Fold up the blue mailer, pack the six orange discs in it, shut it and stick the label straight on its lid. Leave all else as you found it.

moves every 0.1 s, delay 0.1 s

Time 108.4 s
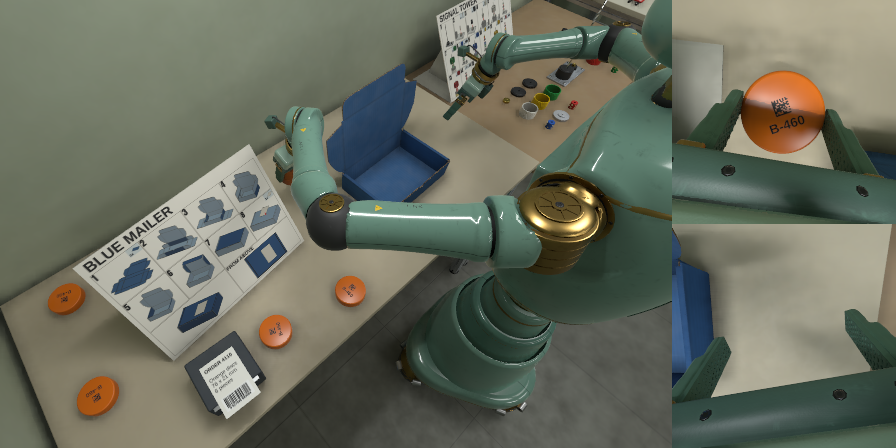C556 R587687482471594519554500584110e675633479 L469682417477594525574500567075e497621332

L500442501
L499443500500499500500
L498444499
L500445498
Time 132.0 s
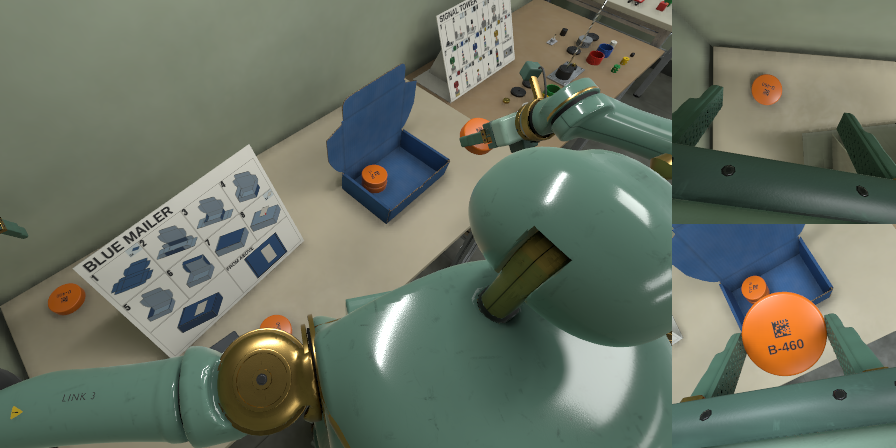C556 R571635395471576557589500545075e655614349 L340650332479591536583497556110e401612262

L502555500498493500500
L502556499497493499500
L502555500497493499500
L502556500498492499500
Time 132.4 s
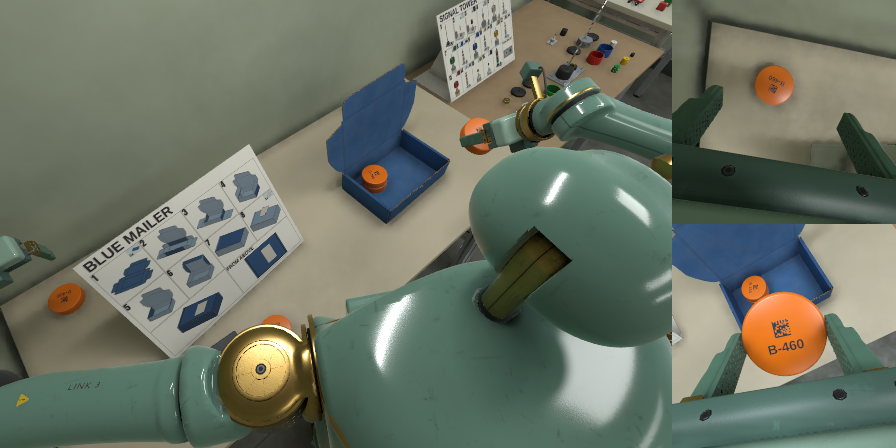C556 R571635395471576557589500545075e655613349 L340673332477592530577499564110e401614262

L502555500498492499500
L502550501498493499500e499507525
L502531502e499506519
L501510502499499500500e501502507
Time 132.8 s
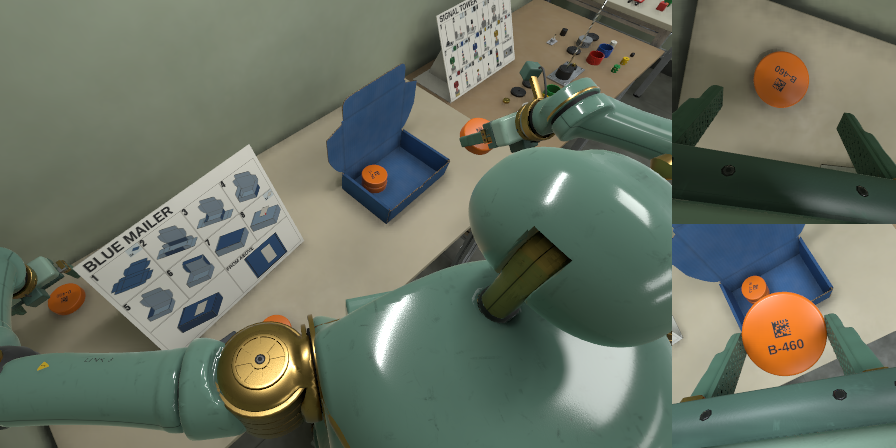C556 R571635395471576557589500545075e655613349 L340696331475594524569500572110e401617271

Le500502502
hold
hold
hold
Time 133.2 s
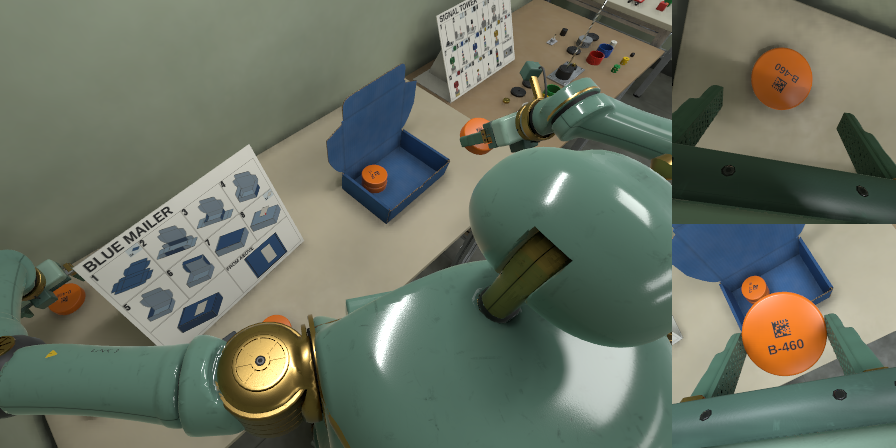C556 R571635395471576557589500545075e655613349 L340698332475594523568500573110e401618273

hold
hold
L501500500
hold
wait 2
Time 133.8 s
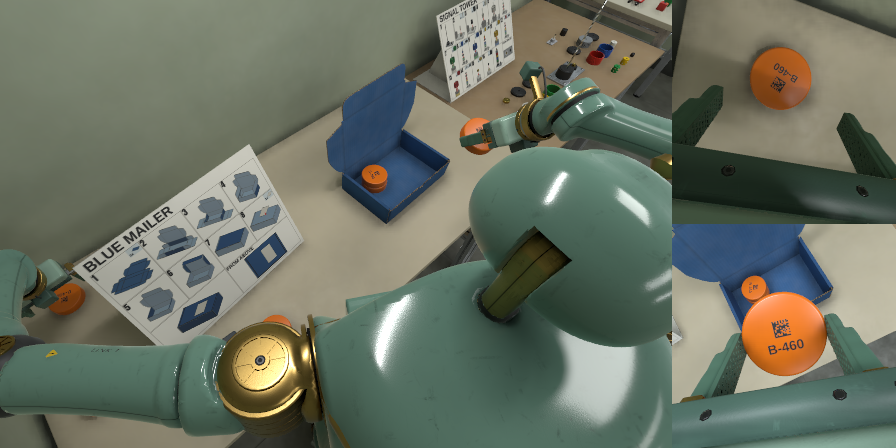C556 R571635395471576557589500545075e655614349 L340699332475594523568500573110e401618273

B500501500
B499503500
B498504500
hold
hold
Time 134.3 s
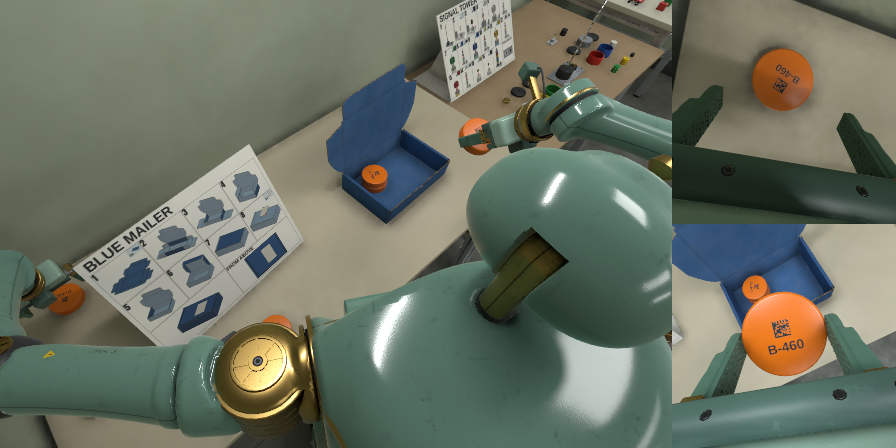C556 R570635395471576557589500545075e654614348 L339699332475594523568500573110e400618272

hold
L501499500
hold
hold
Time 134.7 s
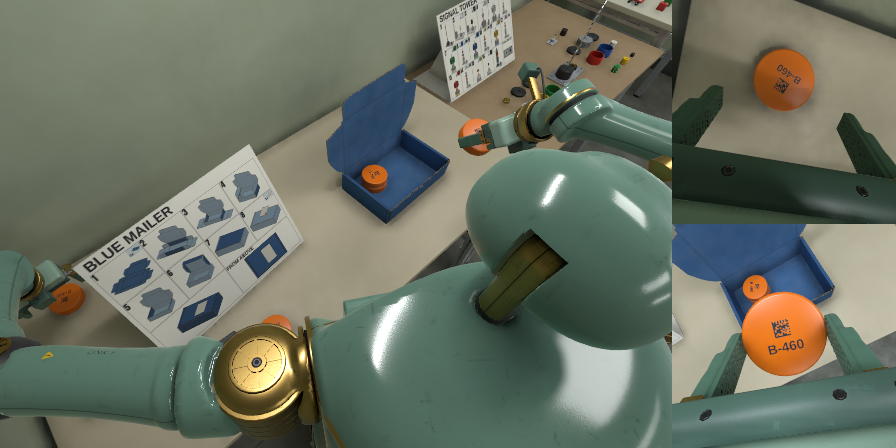C556 R570635395471576557589500545075e654614348 L339699331475594523568500573110e400618272

hold
L492517508500500500486
L484534515
L485539515
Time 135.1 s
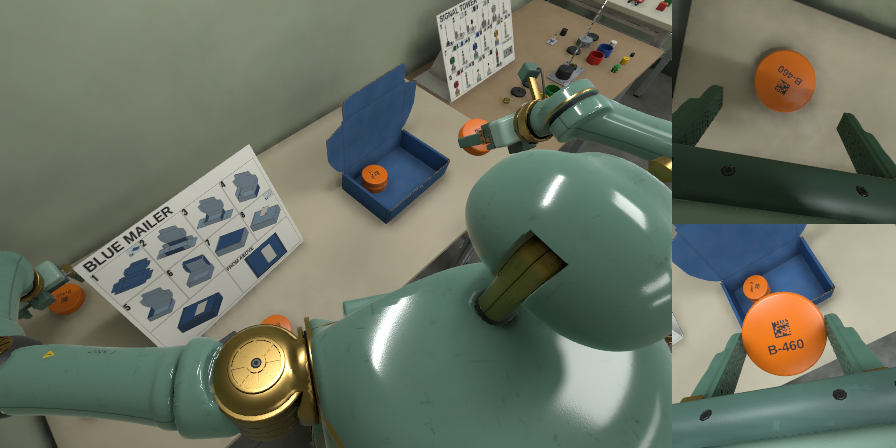C556 R571635394471576557589500545075e654613348 L338701332475594523568500573102e400620275

L491533510500500501465
L497520503
L501511500
hold
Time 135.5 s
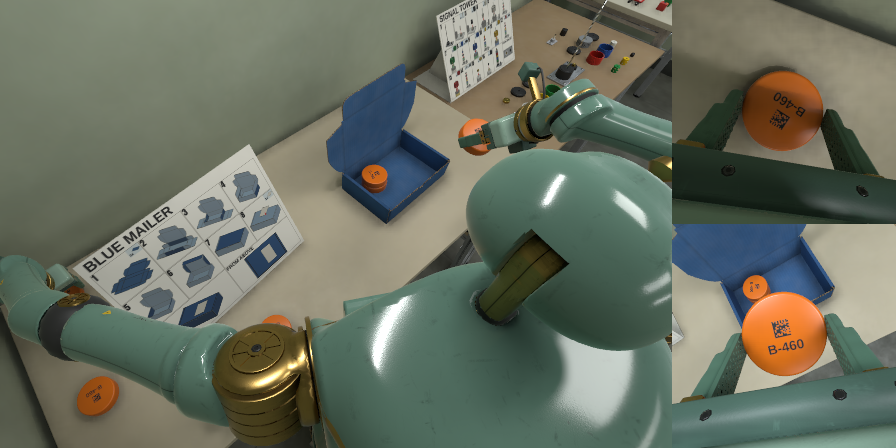C556 R571635394471576557589500545075e654613348 L333712337474594523568501573075e406634292

hold
L502507500
L502500500
L502480500500501499500
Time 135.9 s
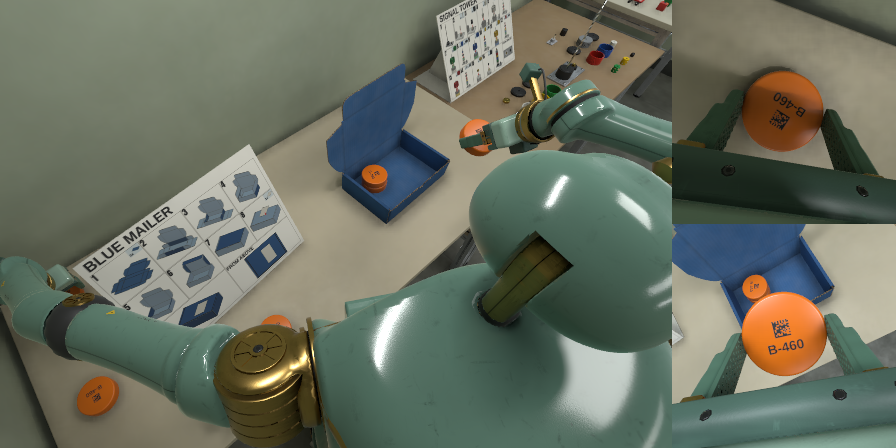C556 R571635394471576557589500545075e654614348 L333713337474594524568500573075e406634292

L502456500500502500500
L502441499502504500500
L502438500503506500500
L500441501503507501500
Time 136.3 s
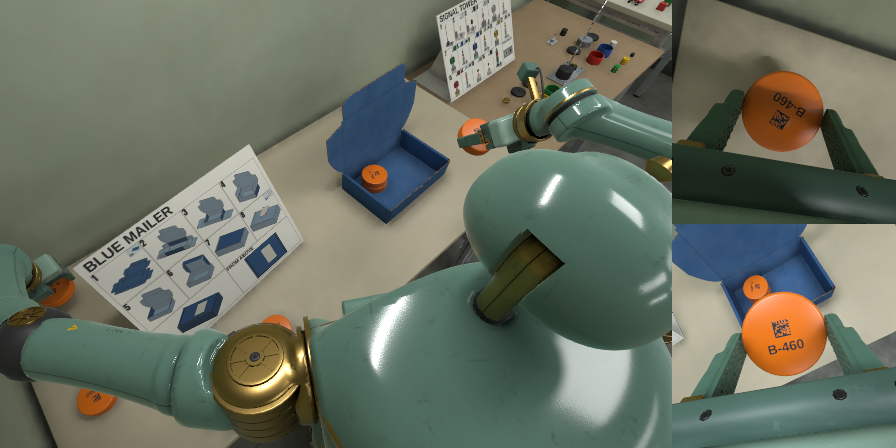C556 R571635395471576557589500545075e654613348 L334695337475593526571500570075e400619278

L499444502503507501500
L499443502503507501500
L500440502503507501500
L501441501503507501500
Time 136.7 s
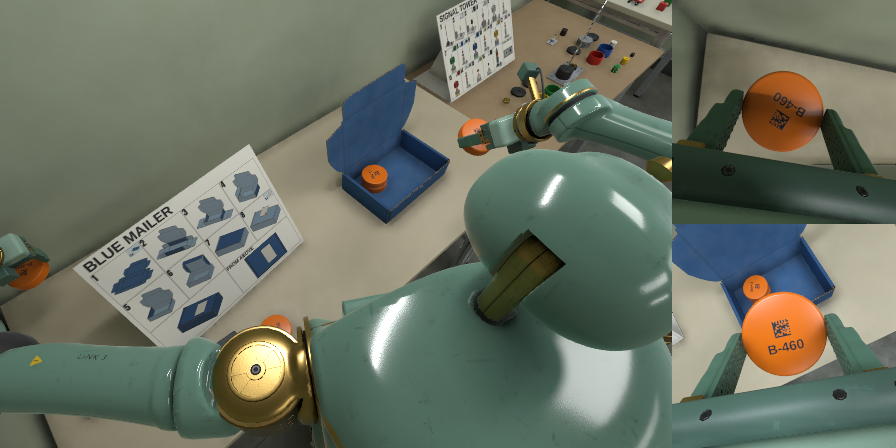C556 R570635395471576557589500545075e654614348 L334674337477592531577498563075e400614272

L502442502503508501500
L504445503503508501500
L509448504503507501500
L522460506503507501500
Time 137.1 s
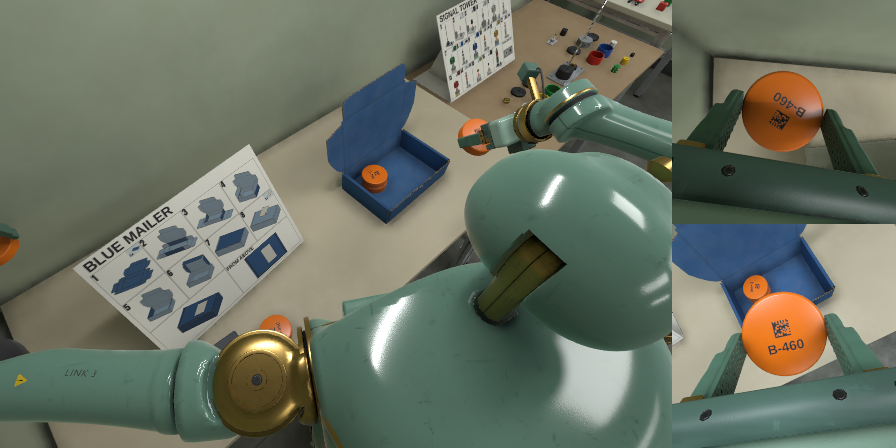C556 R570635395471576557589500545075e654613348 L335650338479590537584497555075e400610270

L534473508503507501500
L546485511503508501500
L553493513503508501500
L556497514503508500500
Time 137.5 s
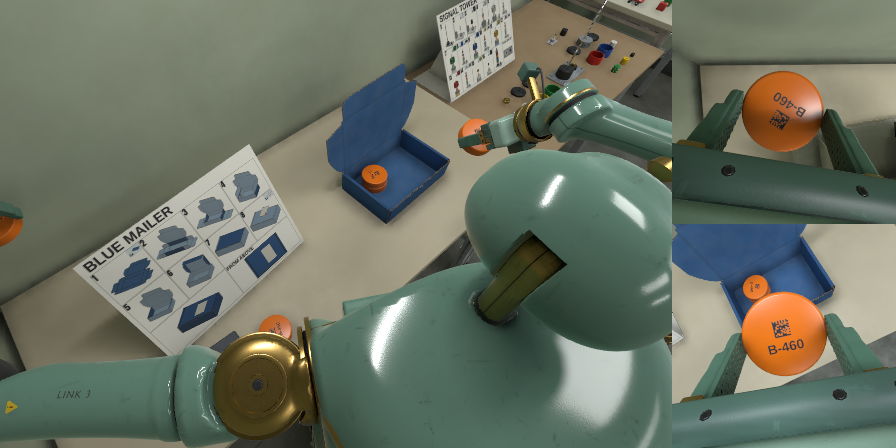C556 R570635395471576557589500545075e654613348 L350638342481588543589497545075e400611260

L557497515503508500500
L558497514503508500500
L559497513503508500500
L558496513503508500500
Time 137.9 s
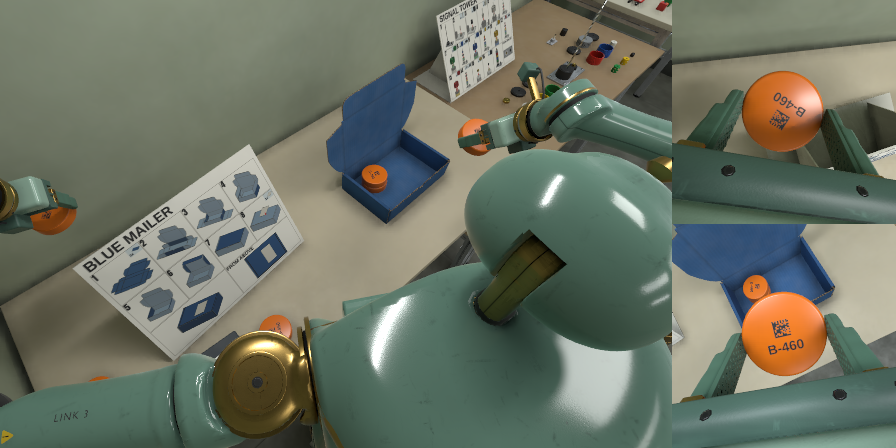C556 R570635395471577557589500545075e654613348 L371638348484586548593497536075e401612255

L557496514503508501500
L558497514503508501500
L560498514503508500500
L560496514503508500500
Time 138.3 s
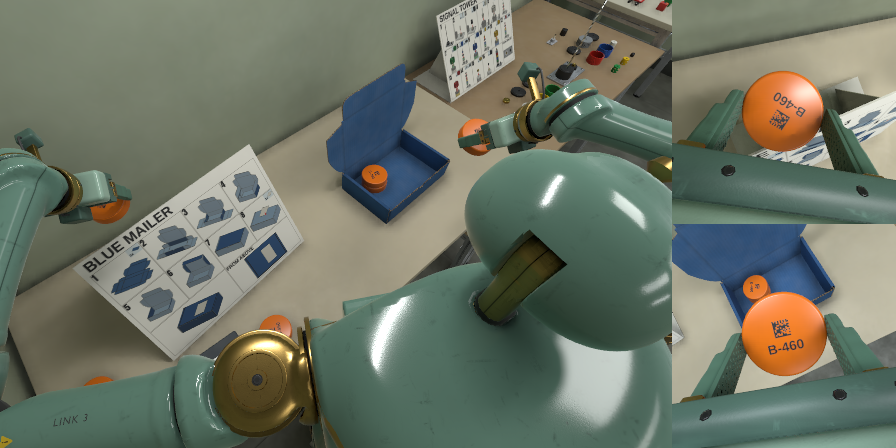C556 R570635395471576557589500545075e654613348 L398637354489584554597498525075e401612256

L559496514503508501500
L558496514503508501500
L557497515503508500500
Re501500500 L557498515503508500500e499491530
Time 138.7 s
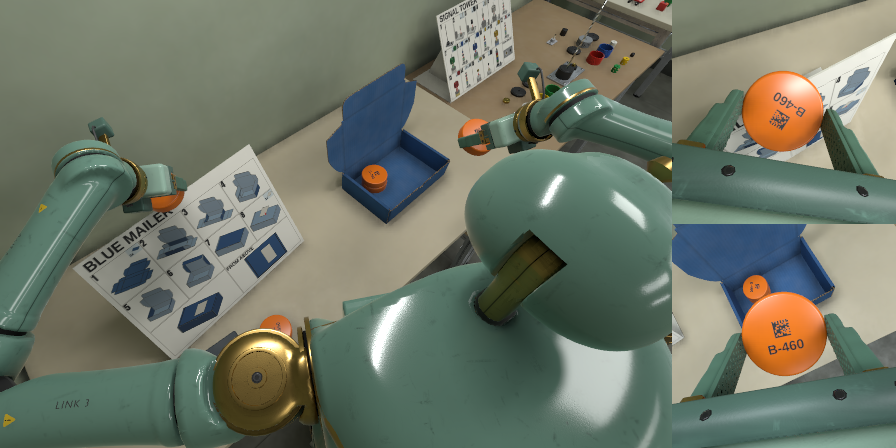C556 R570635395471576557589500545075e654613348 L419636360493582557599498515075e400611262

L556498515503508501500
L556495515503508501500
L557496514503508501500
L557495515503508501500
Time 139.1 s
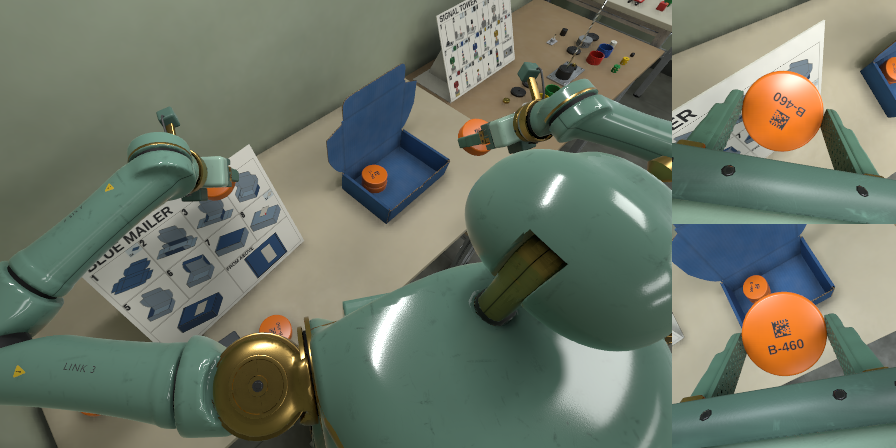C556 R570635395471576557589500545075e654613348 L443635366498579561600499504075e400607276

L552495514503507501500e512486542
L533497508502505500500
L512498502
hold
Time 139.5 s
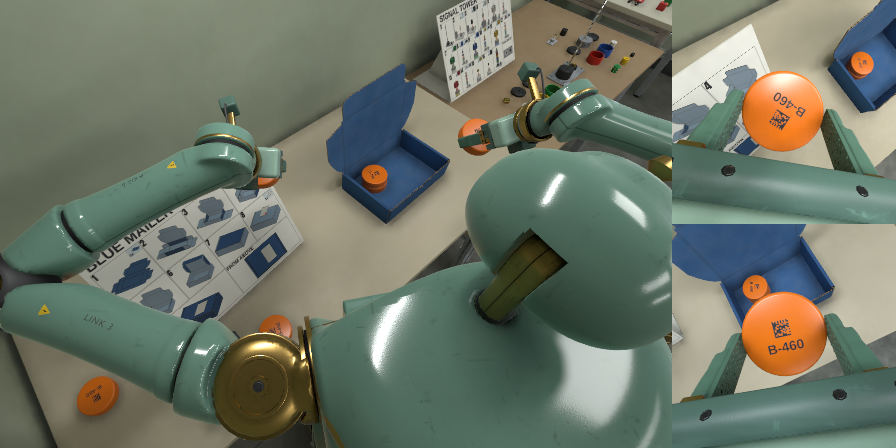C556 R571635395471576557589500545075e654613348 L463634372503577564600501495075e404602293

hold
hold
hold
L500499499 B501497501
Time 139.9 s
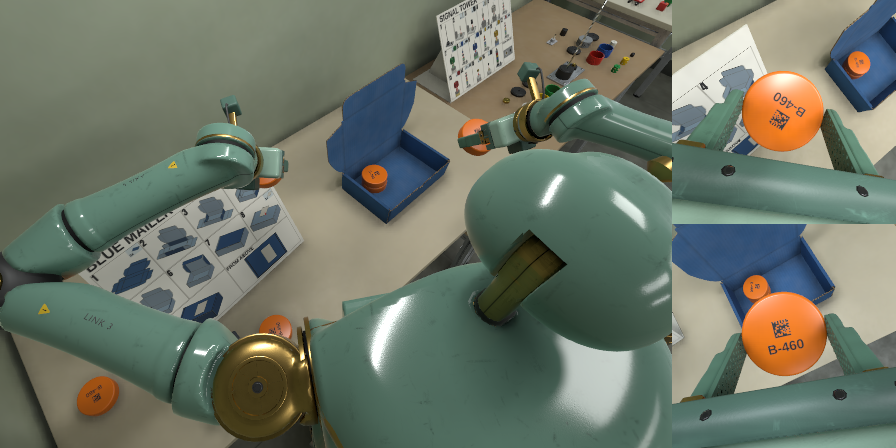C556 R570635395471576557589500545075e654613348 L463633372504577564600500494075e404602293

B503490505
B506480511
B510468517
B513458522
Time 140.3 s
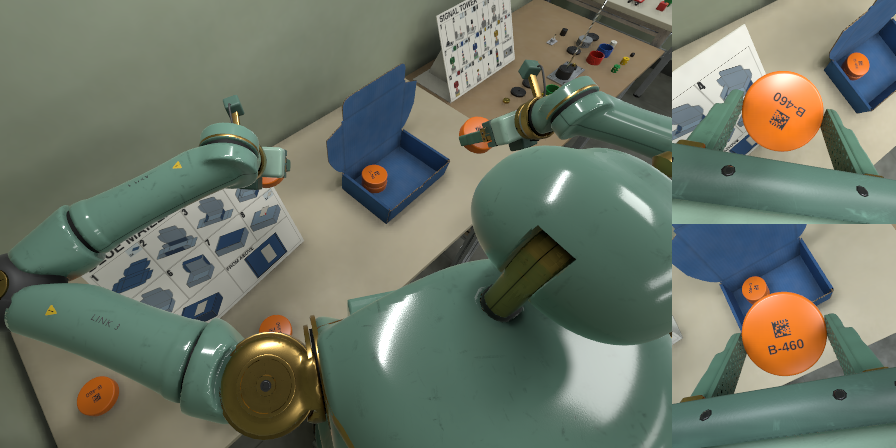C556 R572635397470576557588500547075e657613352 L465633372503577564600500496075e407602293

B516450526
B518444529
B520439532
B521436534
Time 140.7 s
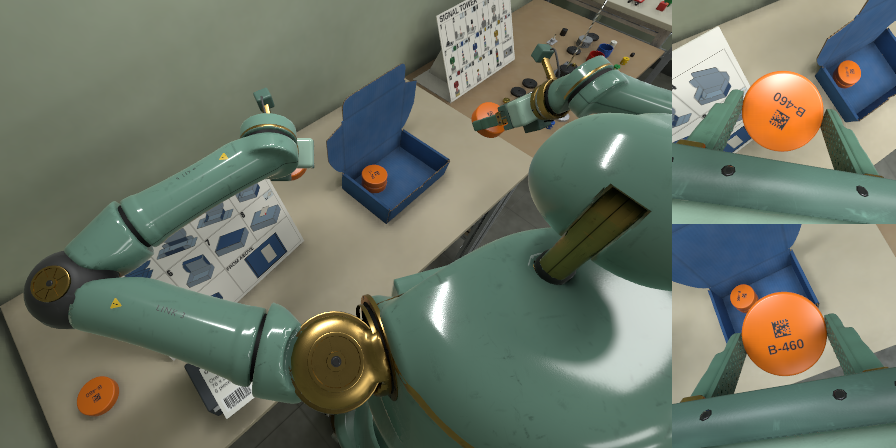C556 R582635412465576554584500554075e672613377 L478633378497577564600500504075e430602294

B521435534
B520437532
B519441531
B517446528
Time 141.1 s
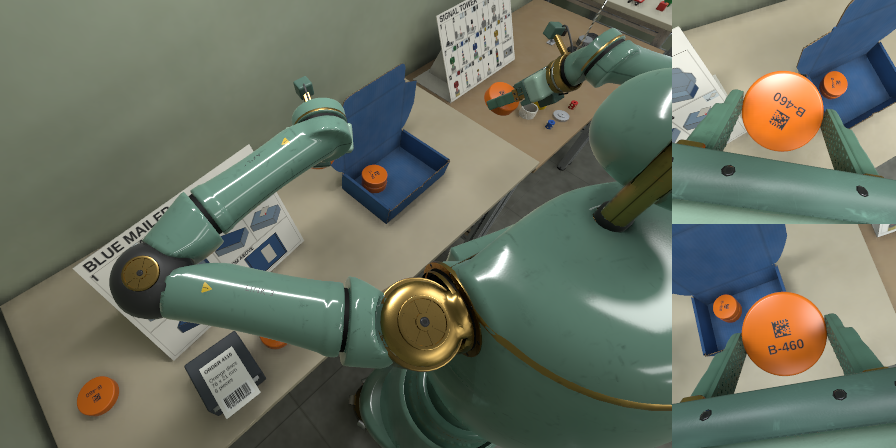C556 R592635428460576551579500561075e682613397 L491633385492577563599500513075e447602297

B515453524
B512463519
B508473514
B505484508
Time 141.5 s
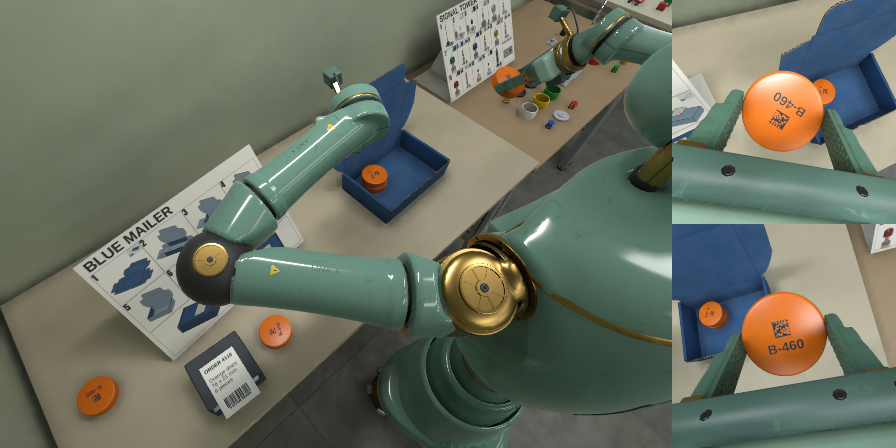C556 R598635442457576548574500567075e691613418 L501633392487577562598500520075e463602301

hold
hold
hold
hold
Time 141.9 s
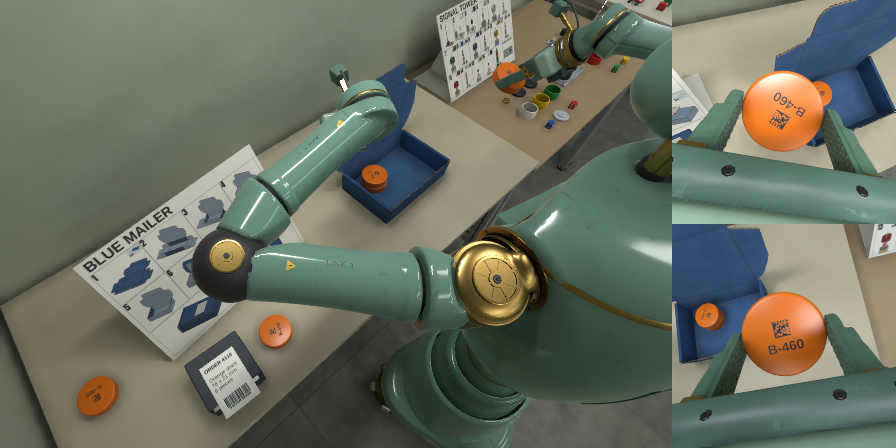C556 R599635445456576547574500568075e692613422 L502633394486577562598500521075e466602302

hold
hold
hold
L511515509498496499500
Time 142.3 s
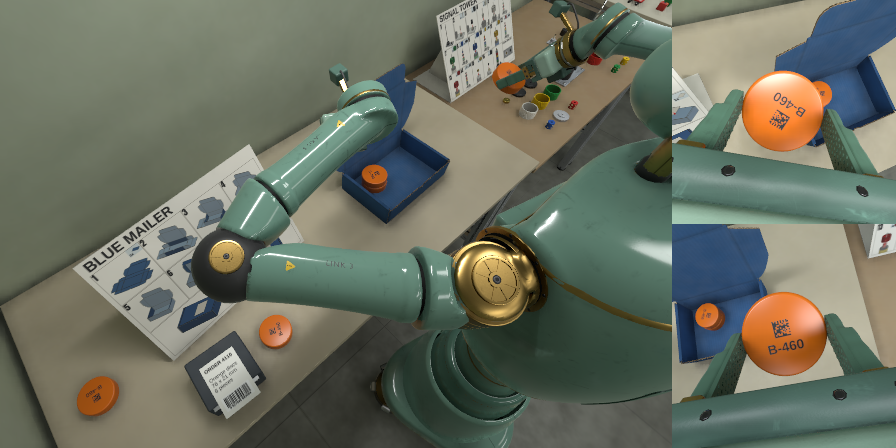C556 R599635445456576547574500568075e692613422 L502633394486577562598500521075e466602302

L523531520495492498500
L530539525494490497500
L532539524495489497500
L531538521495489497500
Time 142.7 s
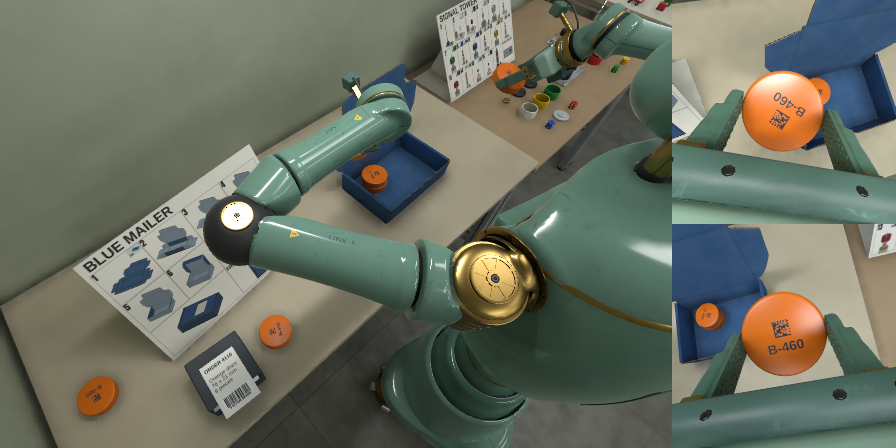C556 R599635445456577547574500568075e692613422 L509644401483581556595499531075e468602317

L531537520495490497500
L531537520494490496500
L531538521494490496500
L531538522495490497500
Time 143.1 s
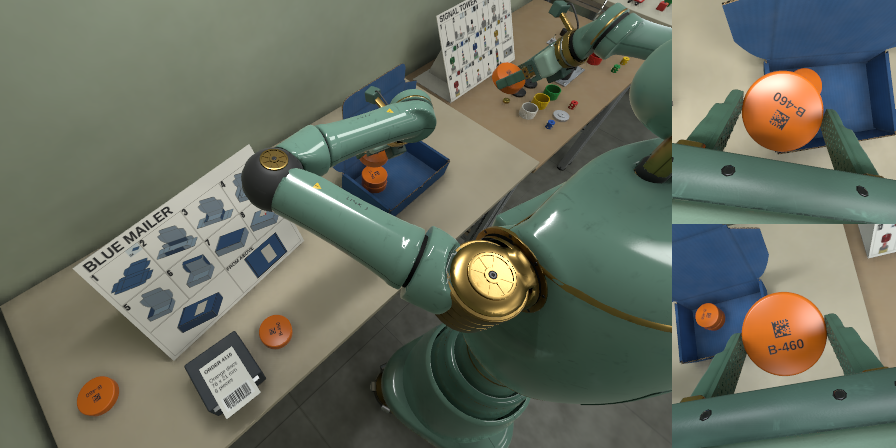C556 R599635444456576547574500568075e692613422 L522660410478586546589498545075e477604340

L531538523495490497500
L530536522495490497500
L529536521495490497500
L529538519495490497500
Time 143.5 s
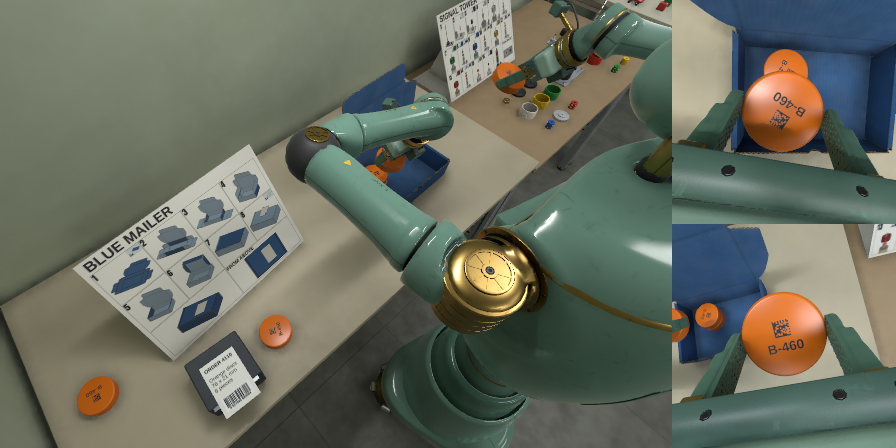C556 R599635444456577547574500568075e692613422 L534677420476591535581499558075e491612358

L528539517496491497500
L522542514497493497500
L515546510498496498500
L508549505499498499500
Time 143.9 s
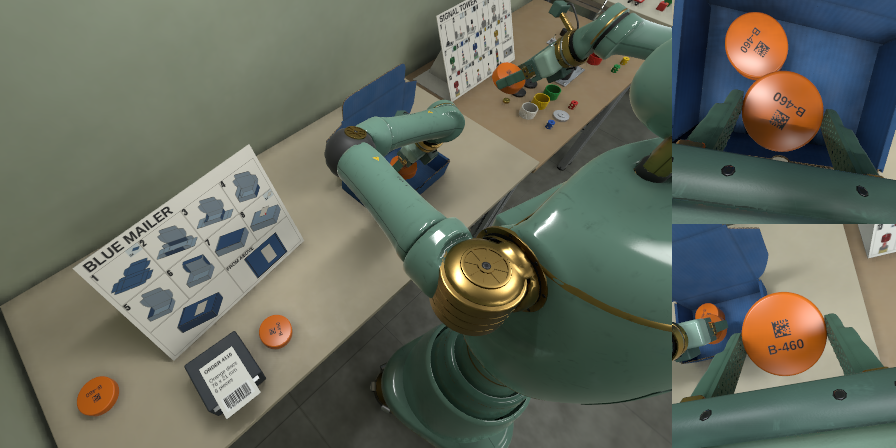C556 R599635445456576547574500568075e692613422 L545694428475594525573501569075e505622368

L503549501
L500536498
R498501499 L500521498501500500514
R485514501498500498500 L500511498500500499511
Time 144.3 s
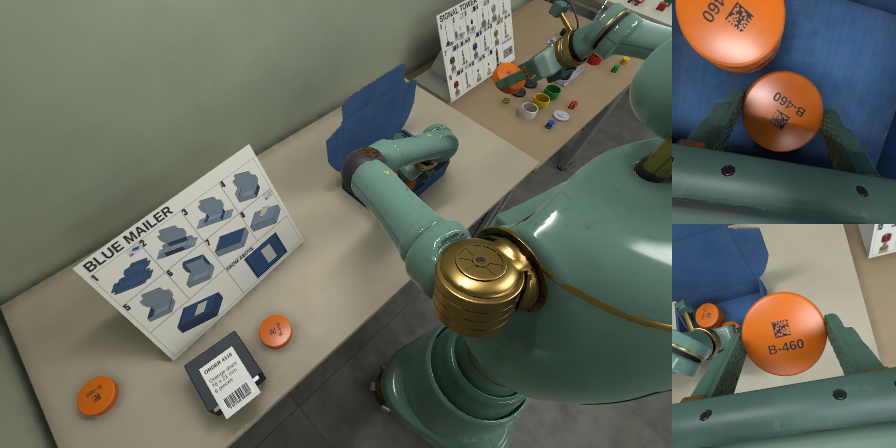C556 R599635444456576547574500568075e692613422 L547712429475594524571501570075e512635368

R470529504496499496500 L500507499
R463535505496499496500 L499480501
R464535503496499496500 L499458499e489472503
R465535502496500496500 L495452495500502500500e483467500
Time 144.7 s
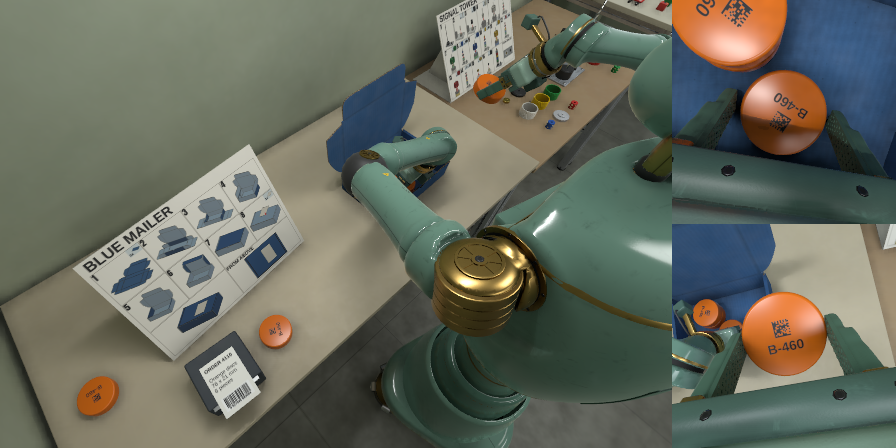C556 R589645446460581543573500568075e681618428 L547712429476594524571500570086e511635368

R465537503496500496500 L488458492500504500524
R464539503495499496500 L476470486500508500500
R464538502495499496500 L465481480500511500500
R464537501496499496500 L459488474499513500500
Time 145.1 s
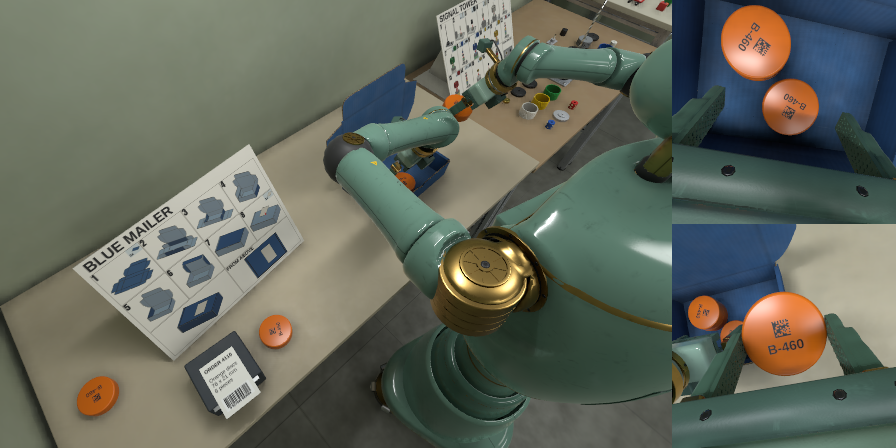C556 R574661447465586537572500569075e665625432 L542695426478594526576500565110e501623365

R463537501496499496500 L456492472499514501500
R464537502496500496500 L456494471499515500500
R464538502496500496500 L455494472500515500500
R466538502496499497500 L456493472500514500500
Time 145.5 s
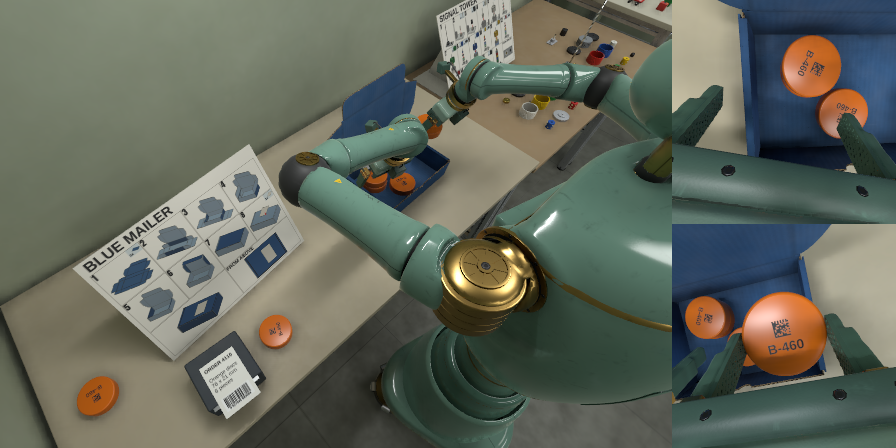C556 R558678448471591530572500569075e647633431 L524691415484594530587500549110e483621349

R470538502496499497500 L457493472500514500500
R479541503497500498500 L457493473499515501500
R487544502499500499500 L459494476499514501500
R494547501 L475496485500508500500
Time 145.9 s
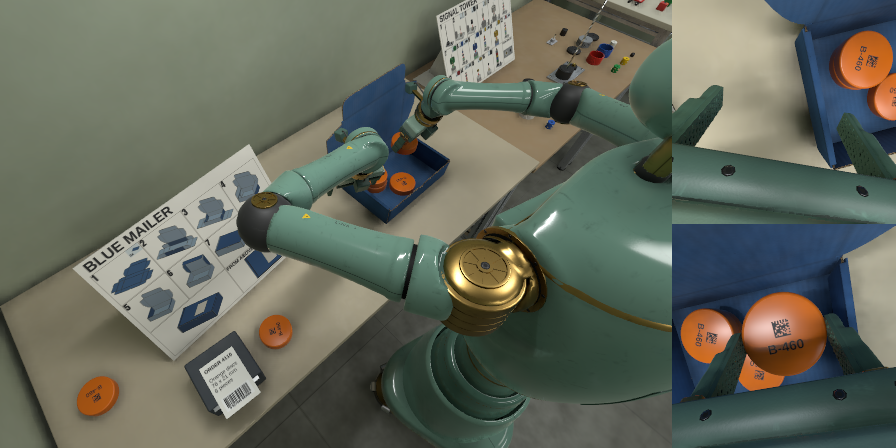C556 R546695449475594524571500570075e632640427 L506688403490594533596500529110e470620327

R499546499 L491498494
R501535499
R501521500500500500514
R501508500500500500511
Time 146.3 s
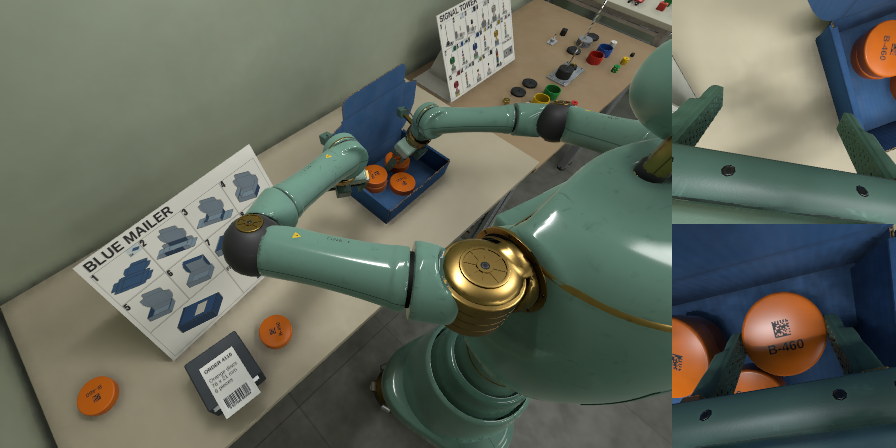C556 R544713449476594524571500570075e628649422 L499687399493594533598500522110e468619319

R501503500
hold
hold
R500499499
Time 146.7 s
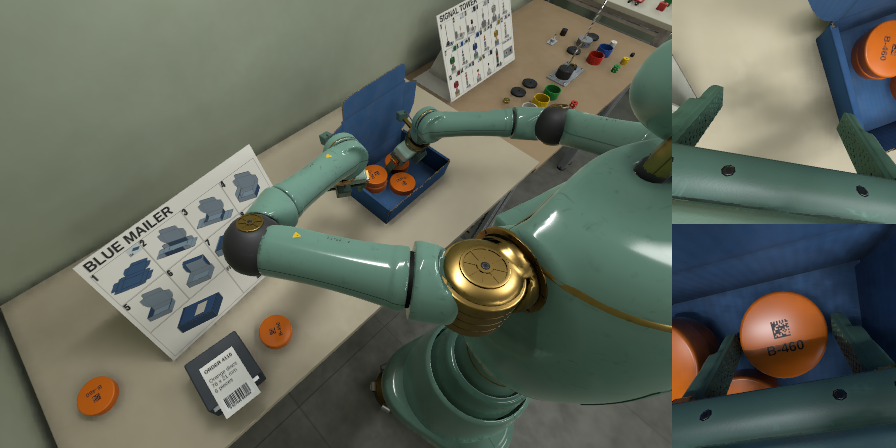C556 R544716449476594524571500570086e628650421 L499687399493594533598500522110e468619319

hold
hold
hold
R499479501
R500459501
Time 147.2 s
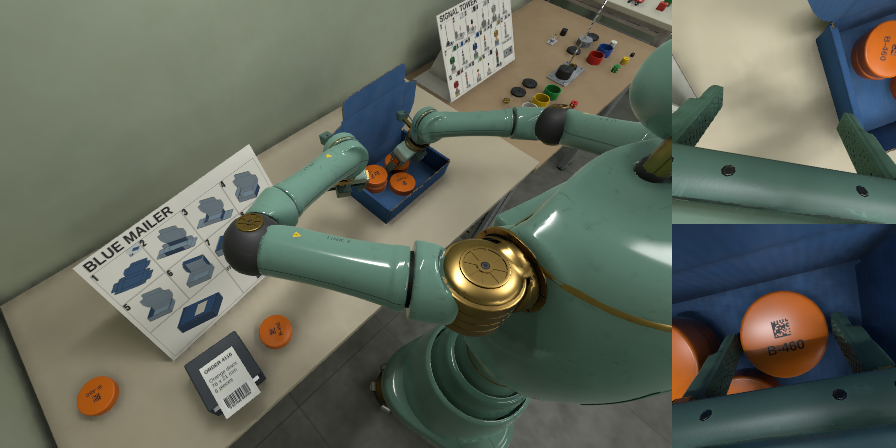C556 R544715449476594524571500570086e628649422 L499687399493594533598500522110e468619319

R505454500e510477514
R513460500500500500524
R524470501
R534478502499501500500
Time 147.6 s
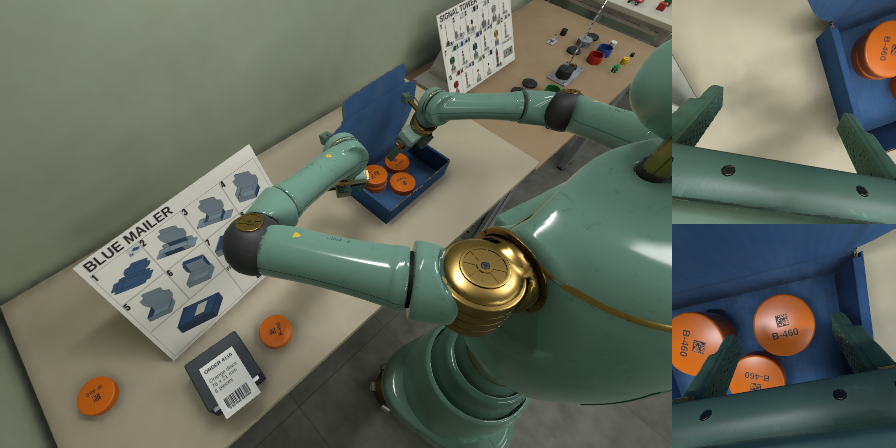C556 R546699449475594525571500570101e632642426 L499687399493594533598500522110e468619319

R542486502
R547491501499501499500
R550493501500501499500
R550492501
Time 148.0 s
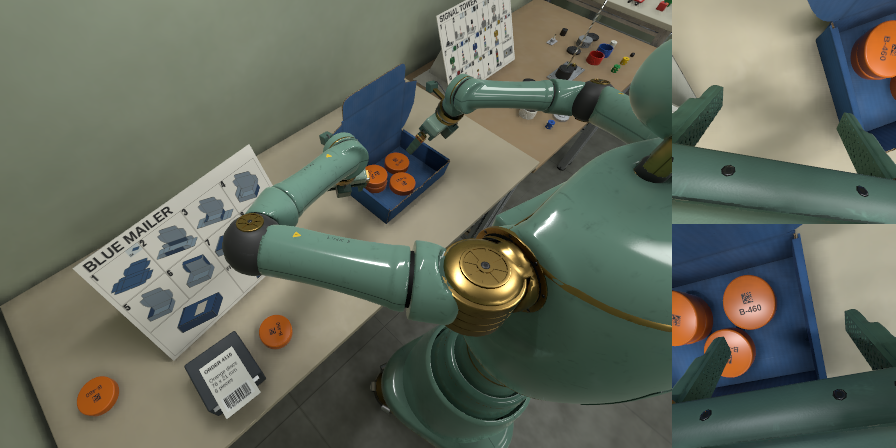C556 R563692450475594525572500570110e649639430 L499687399493594533598500522110e468619319

R550492501499501500500
R550492501499502500500
R550493500
R547494500
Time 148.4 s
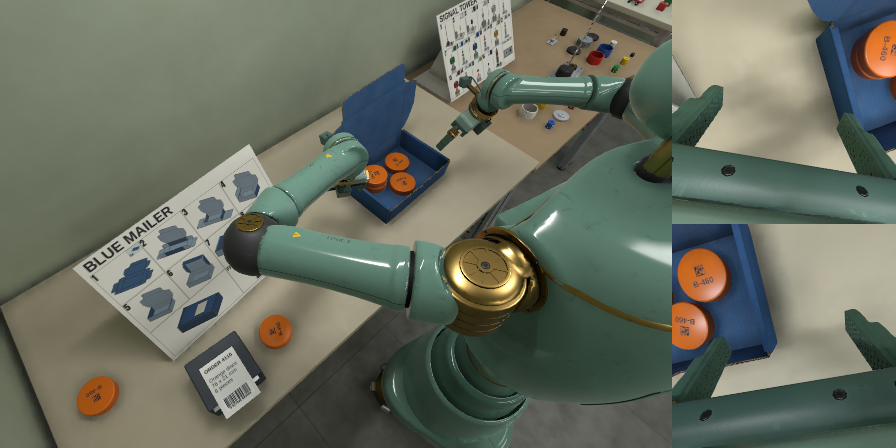C556 R584689451476594525573501568110e669636428 L499687399493594533598500522110e468619319

R531497500
hold
hold
hold
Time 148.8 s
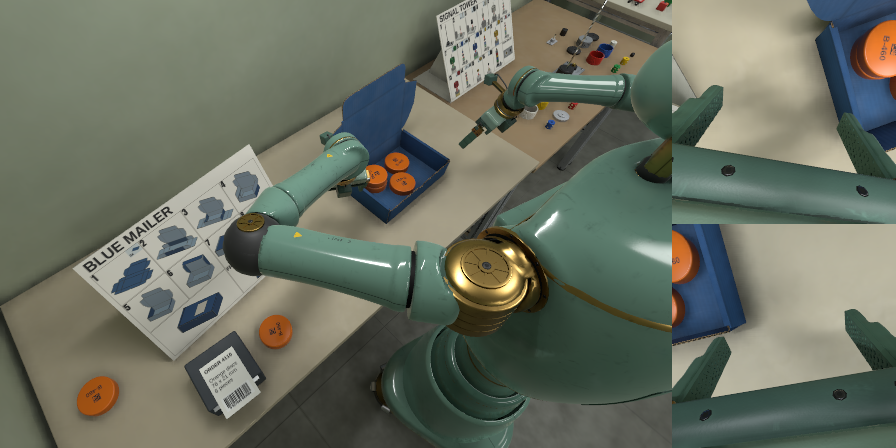C556 R597687451476594525573501568110e681633425 L499687399492594533598500522110e468619319

R501499499 B500500501
B500505508
B500514520
B500525535
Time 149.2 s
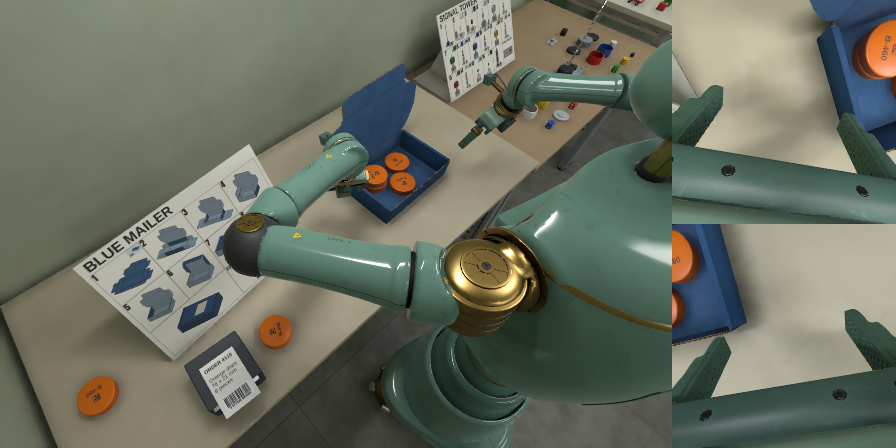C556 R594688451475594524572501569110e676633426 L497687397492594533597500523110e466619315

B499534549
B498542560
B497547567
B497550572
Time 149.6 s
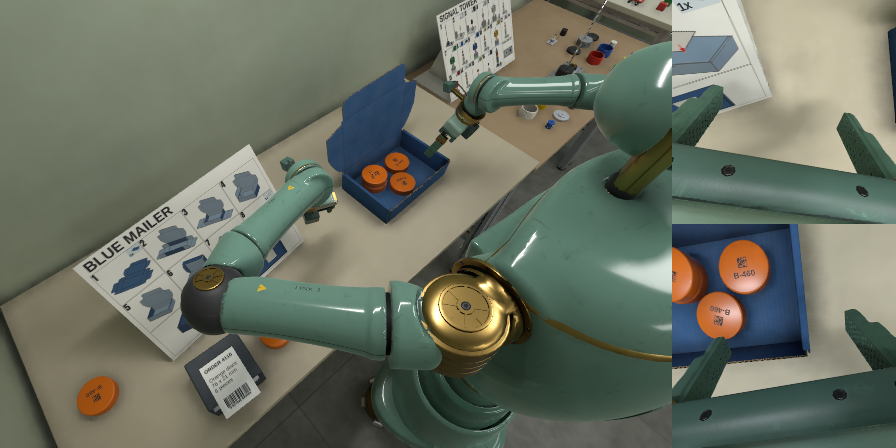C556 R565688442473594521563501578110e652633428 L476687376488594532593500536110e456619292

B497552575
B497550572
B497547567
B498541558
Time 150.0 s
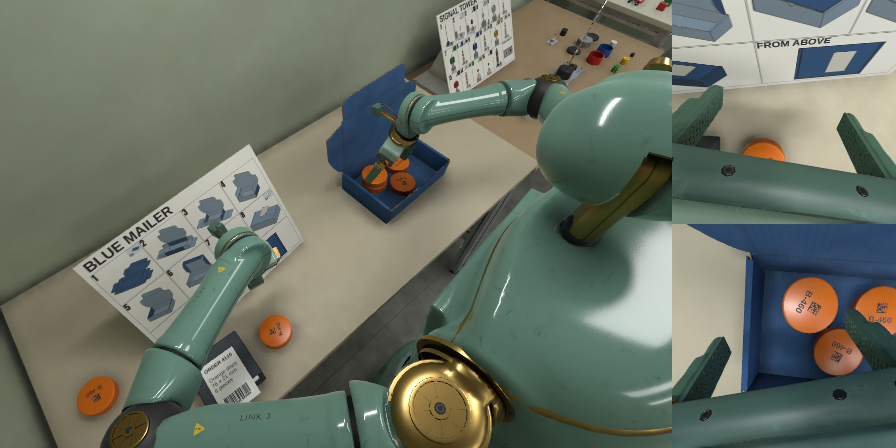C556 R520687418469594515545501589110e609633423 L447687335482594529584500555110e446619250

B499533547
B500524534
B500513519
hold
